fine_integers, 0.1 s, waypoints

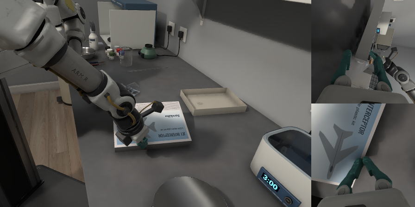R 485 64 802, 15 39 -91, 93 -37 0, 0. L 328 162 828, 92 -14 -37, 32 -27 91, 53. Camera 660 -346 1215, -28 80 -53, 93 37 7
48511,6429,80238,-23590,-15955,-5214,0,32834,16222,82757,17368,11970,10477,5322

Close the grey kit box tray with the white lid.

48445,6521,80247,-23644,-15885,-5243,0,33315,16079,82507,17498,11934,10477,5322
